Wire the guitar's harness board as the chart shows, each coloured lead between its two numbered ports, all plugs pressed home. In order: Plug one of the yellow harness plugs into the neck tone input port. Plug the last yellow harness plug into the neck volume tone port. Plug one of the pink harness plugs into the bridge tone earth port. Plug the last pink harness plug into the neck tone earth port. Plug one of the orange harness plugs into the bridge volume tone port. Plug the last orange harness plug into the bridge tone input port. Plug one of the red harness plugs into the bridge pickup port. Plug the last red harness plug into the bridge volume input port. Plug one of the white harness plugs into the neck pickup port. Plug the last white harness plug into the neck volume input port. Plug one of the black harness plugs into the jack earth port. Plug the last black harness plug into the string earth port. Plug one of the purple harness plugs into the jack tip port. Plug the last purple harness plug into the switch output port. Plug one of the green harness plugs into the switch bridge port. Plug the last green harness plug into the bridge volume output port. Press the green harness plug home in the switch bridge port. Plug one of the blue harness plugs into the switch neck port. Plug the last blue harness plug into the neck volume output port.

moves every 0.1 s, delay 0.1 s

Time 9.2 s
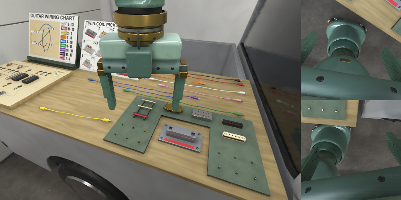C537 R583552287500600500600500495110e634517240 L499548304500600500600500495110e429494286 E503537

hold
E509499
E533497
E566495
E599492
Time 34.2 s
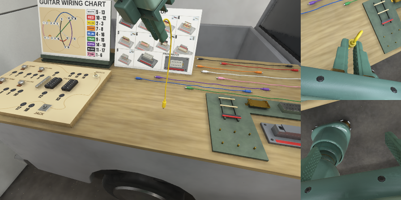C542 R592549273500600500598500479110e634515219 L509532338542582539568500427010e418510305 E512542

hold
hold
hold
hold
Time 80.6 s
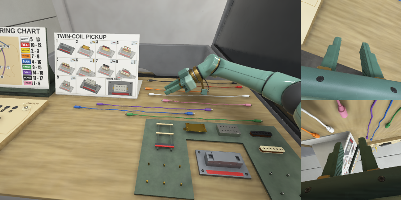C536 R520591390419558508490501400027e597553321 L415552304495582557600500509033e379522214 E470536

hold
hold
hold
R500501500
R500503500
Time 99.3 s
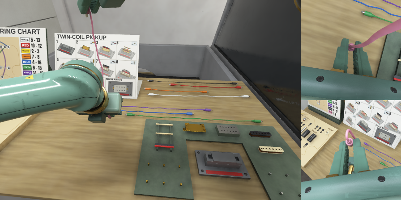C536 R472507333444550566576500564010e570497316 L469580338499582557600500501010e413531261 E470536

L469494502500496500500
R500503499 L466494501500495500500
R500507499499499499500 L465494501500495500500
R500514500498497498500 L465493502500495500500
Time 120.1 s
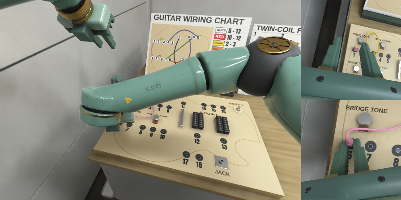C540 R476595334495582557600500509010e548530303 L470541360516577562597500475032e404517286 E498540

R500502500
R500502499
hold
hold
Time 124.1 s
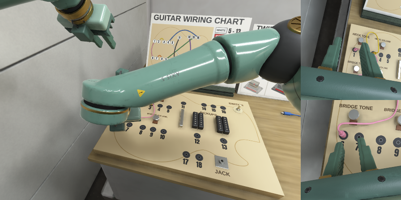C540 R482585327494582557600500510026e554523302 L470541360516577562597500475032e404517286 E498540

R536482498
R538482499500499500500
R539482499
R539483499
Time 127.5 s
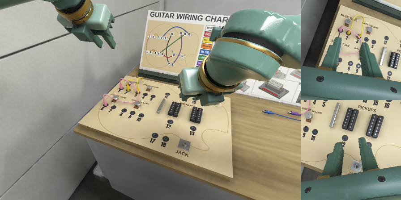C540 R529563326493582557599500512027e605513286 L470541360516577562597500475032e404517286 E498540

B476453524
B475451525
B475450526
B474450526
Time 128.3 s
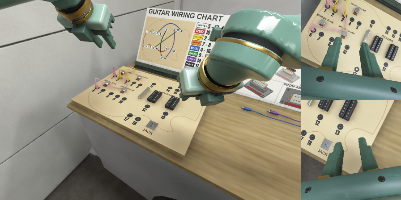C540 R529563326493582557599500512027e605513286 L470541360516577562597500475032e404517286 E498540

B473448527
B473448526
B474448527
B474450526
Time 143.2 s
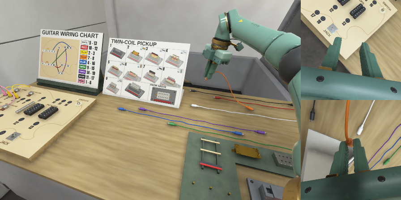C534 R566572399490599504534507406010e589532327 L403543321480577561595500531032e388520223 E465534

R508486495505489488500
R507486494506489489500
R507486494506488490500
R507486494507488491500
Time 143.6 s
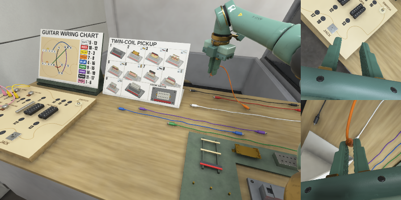C534 R569566397506599512551507414010e592527325 L403543321480577561595500531032e388520223 E465534

R507486494508488492500
R507486494508488492500
R506485494509487493500
R505485494509487493500
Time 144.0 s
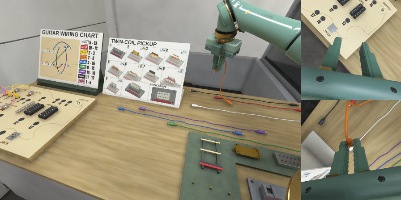C534 R572560394514596526567510426010e599527320 L403543321480577561595500531032e388520223 E465534

R505486494510487494500
R505486494510486494500
R505486494510486494500
R505486494510487494500
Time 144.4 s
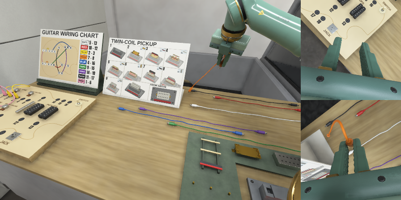C534 R574554392516589543582513444010e606531315 L403543321480577561595500531032e388520223 E465534

R504486494510487494500
R504486494510487494500
R505486493510487494500
R504485493510487494500
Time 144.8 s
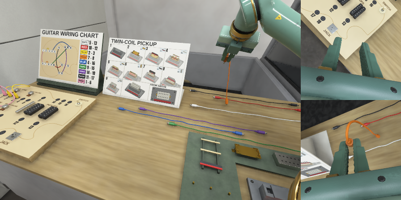C534 R576548389513580559592512463010e612538311 L403543321480577561595500531032e388520223 E465534

R502486493509487494500
R500486492509487495500
R496487491509487496500
R492488490508488496500
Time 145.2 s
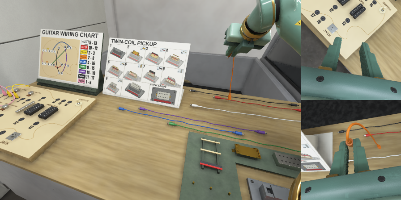C534 R577542386506569572598508484010e616545307 L403543321480577561595500531032e388520223 E465534

R488489489507489496500
R484490488506489497500
R480491487505489498500
R477492487505489498500
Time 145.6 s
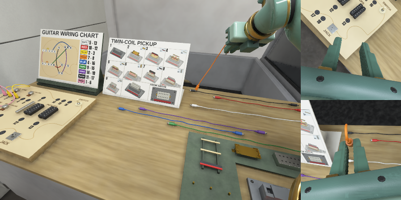C534 R571537381497562579600504501010e617549304 L403543321480577561595500531032e388520223 E465534

R473494486504490499500
R469495485503490499500
R465496483503491500500
R462496482502491500500
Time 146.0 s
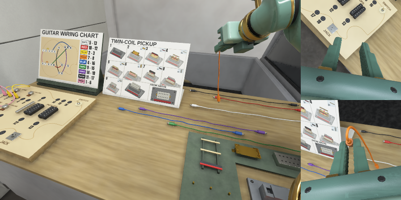C534 R558535375487557581599501516010e617548304 L403543321480577561595500531032e388520223 E465534

R459496481501491500500
R457497481501491501500
R457497482501492501500
R457497482501492501500e487481515
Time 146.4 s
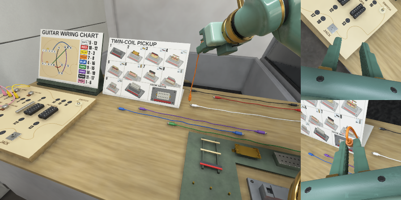C534 R540534367476555580596501528010e615541308 L403543321480577561595500531032e388520223 E465534

R457498482500491501500
R456499482500491501500
R457497481501492501500
R457497480501492501500
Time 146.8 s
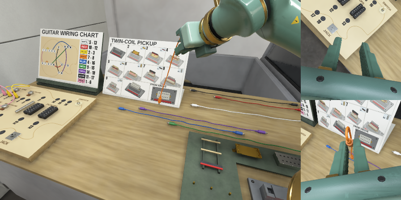C534 R522533360467555577592501539010e608532314 L403543321480577561595500531032e388519223 E465534

R457498480501491501500
R458499481501491501500
R459498482501491501500
R459497482501492501500
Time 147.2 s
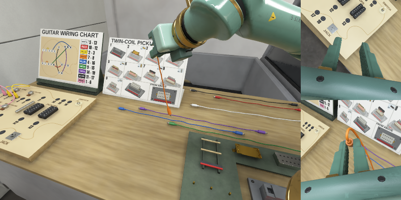C534 R503532351457553573586501550010e598524320 L403543321480577561595500531032e388519223 E465534

R459497481501492500500
R459497481501492500500
R462498483501492501500
R466498485501493501500
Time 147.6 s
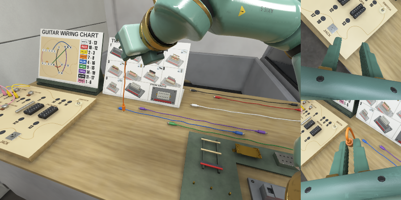C534 R485531344449552568580501560010e584516325 L403543321480577561595500531032e388519223 E465534

R470497486501494501500
R474498487501495501500
R478498488501495501500
R481498490500496500500
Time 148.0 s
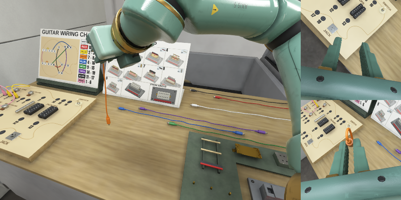C534 R473531338443551564575501566010e573513328 L403543321480577561595500531032e388519223 E465534

R484499493500496500500
R487499494
R491498495501498501500
R494498496
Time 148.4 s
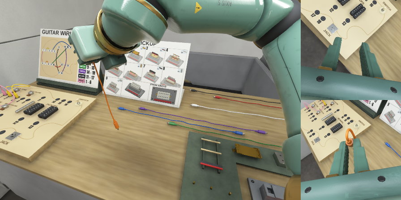C534 R466531335440551562572501570010e566511329 L403543321480577561595500531032e388519223 E465534

R497499498500499500500
hold
hold
hold
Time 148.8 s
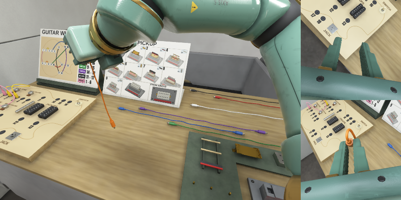C534 R465530335439550561571501571010e565511329 L403543321480577561595500531032e388519223 E465534

R501500499
hold
hold
hold
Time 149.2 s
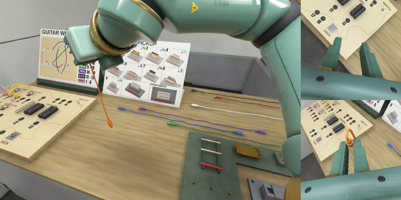C534 R465530335439550561571501571010e565511329 L403543321480577561595500531032e388519223 E465534

hold
hold
hold
hold
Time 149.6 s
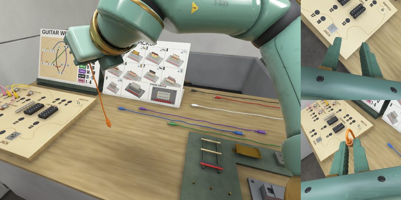C534 R465530335439550561571501571010e565511329 L403543321480577561595500531032e388519223 E465534

hold
hold
hold
hold
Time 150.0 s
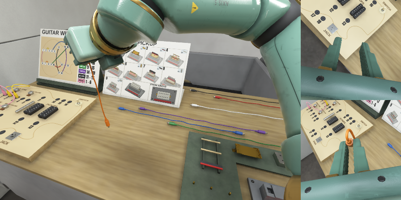C534 R465530335439550561571501571010e565511329 L403543321480577561595500531032e388519223 E465534

hold
hold
hold
hold
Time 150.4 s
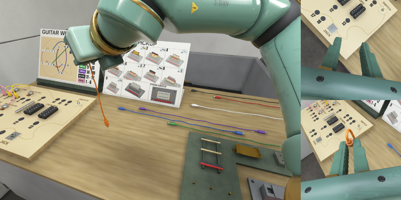C534 R465530335439550561571501571010e565511329 L403543321480577561595500531032e388519223 E465534

hold
hold
hold
hold
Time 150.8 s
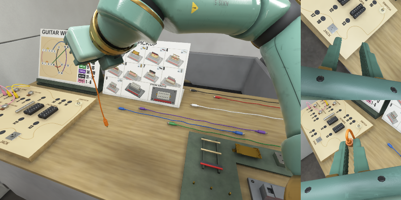C534 R465530335439550561571501571010e565511329 L403543321480577561595500531032e388519223 E465534

hold
hold
hold
hold
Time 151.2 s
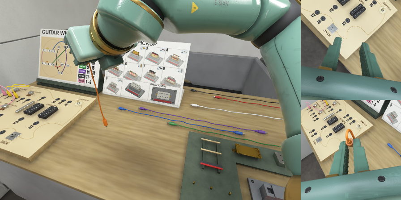C534 R465530335439550561571501571010e565511329 L403543321480577561595500531032e388519223 E465534

hold
hold
hold
hold
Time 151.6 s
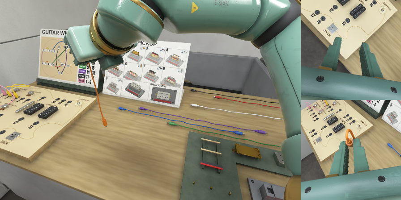C534 R465530335439550561571501571010e565511329 L403543321480577561595500531032e388519223 E465534

hold
L503502500500502500504
L506504500500504500500
L510508501500506500500
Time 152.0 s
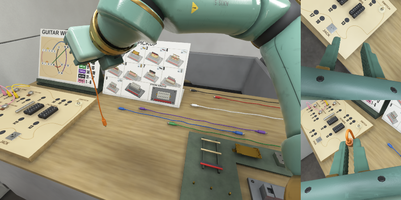C534 R465530335439550561571501571010e565511329 L404544321481577561596500529036e388520223 E465534

L514511502499508500500
L519515503499512500500
L523518503499515500500
L524520503499516500500
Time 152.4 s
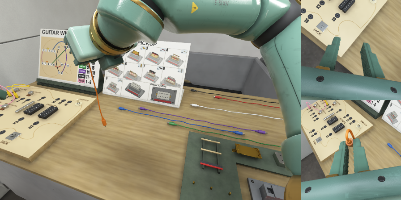C534 R465530335439550561571501571010e565511329 L411549322490578562599501515036e387523224 E465534

L525521503499516500500
L526521503499516500500
L526521503499516501505
L525521503499517501500
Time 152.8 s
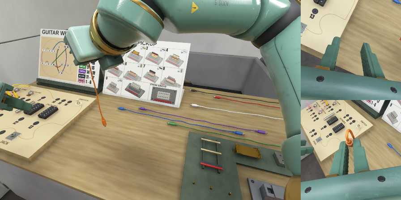C534 R465530335439550561571501571010e565511329 L422559324504579561600501491036e387530227 E465534

L525521503499517500500
L525521502499516499500
L525521502499516500500
L525521502499516500500
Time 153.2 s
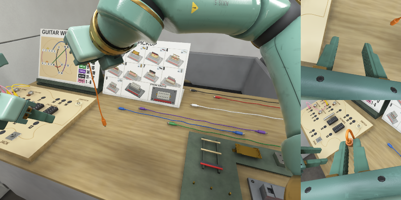C534 R465530335439550561571501571010e565511329 L433568325519580557594501467041e388538231 E465534

L525521502498516500500
L525522502498516500500
L525522503499516500500
L524520505500514500500
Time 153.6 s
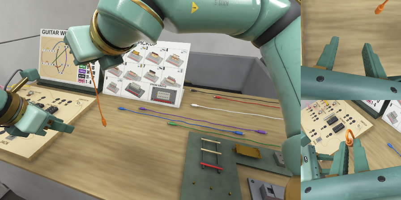C534 R465530335439550561571501571010e565511329 L443578326532581549583500445041e391545236 E465534

L524518508499511500500
L521514509499508500500
L517511509500505500500
L512506508
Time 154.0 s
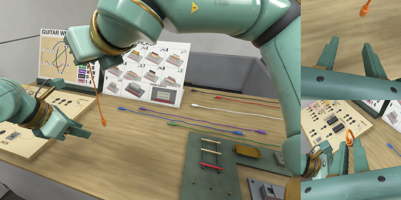C534 R465530335439550561571501570010e565511329 L453585330539582542574500433041e397550243 E465534

L508504506500501500500
hold
L501500501
L500499500
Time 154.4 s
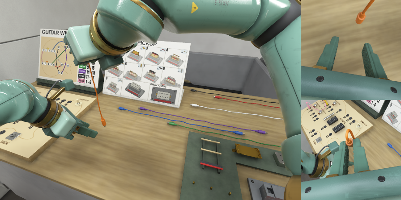C534 R465530335439550561571501571010e565511329 L456587332540582541573500431041e400552246 E465534

hold
hold
L502499501
L504498502500500500497
L506498504500500500507
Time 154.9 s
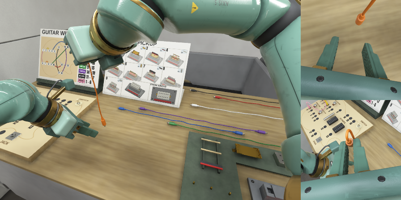C534 R465530335439550561571501571010e565511329 L456587333540582542573500431040e400552246 E465534

L508497506501500501495
L511496508
L514496510500499500493
L513497509
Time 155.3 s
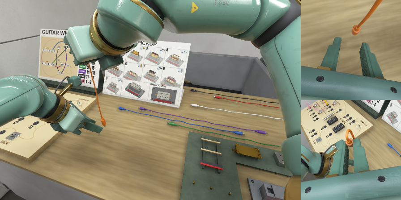C534 R465530335439550561571501571010e565511329 L460585336539582542573501431031e403551249 E465534

L510497507
L507497505
L504497503
hold
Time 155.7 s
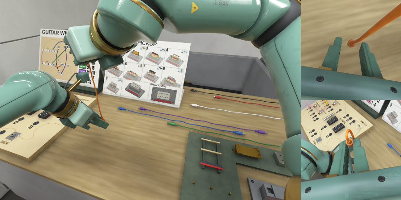C534 R465530335439550561571501571010e565511329 L464584339539582542573500432031e408550253 E465534

L500499500501500500503
L500500500
L500500500500500500496
hold
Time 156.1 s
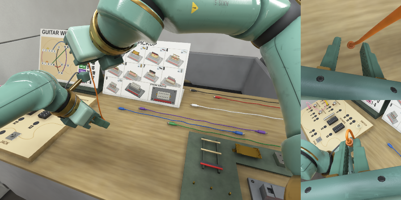C534 R465530335439550561571501571010e565511329 L464584339539582543573501432033e408550253 E465534

hold
hold
L500499499500500500470
hold
hold
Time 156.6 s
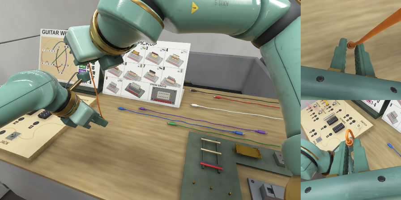C534 R465530335439550561571501571010e565511329 L464584339539582542573500432011e408550253 E465534

hold
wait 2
L499499498500499500500
L496498497500497500500
L492497494500494500500
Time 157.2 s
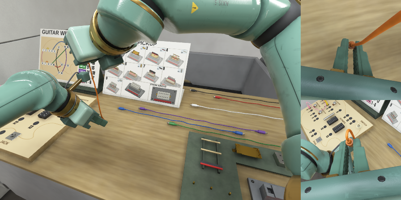C534 R465530335439550561571501571010e565511329 L464584339539582542574500432010e408550253 E465534

L490497492500491500500
L486496489500488500500e485490488
L483495487500486500500
R501502499500499499500 L480494486500485500500
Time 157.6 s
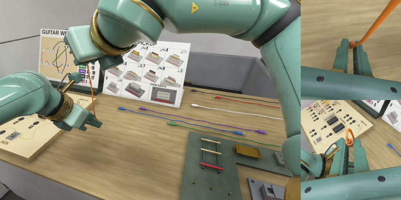C534 R465530335439550561571501571010e565511329 L459583336533582547582500443010e403547249 E465534

R501507498499498498500 L480494486499484500500
R501513497498496497500 L480494486499484500500
R501519496497495495500 L480494486500484500500
R501526495496493493500 L480494485500484500500
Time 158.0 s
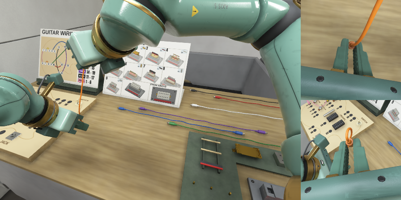C534 R465534334438553558569500573010e566513329 L451581330521582554593500464010e396542243 E465534

R501532495495491492500 L480494485500484500500
R501534495494490492500 L479495486499484500500
R502535494494490492500 L480494486499484500500
R503536493494490491500 L480494485499484500500
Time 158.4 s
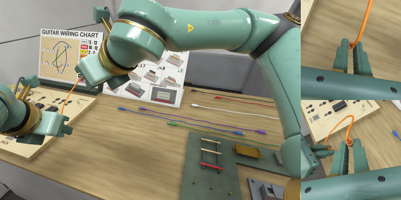C534 R465547332438564546559498581010e567518331 L442578324508582557599500487010e392538236 E465534

R503536493495489491500 L480494485500484500500
R502535493495490491500 L480494485500484500500
R502533494495491492500 L481495486499485500500
R502528495495492493500 L483495488499487501500
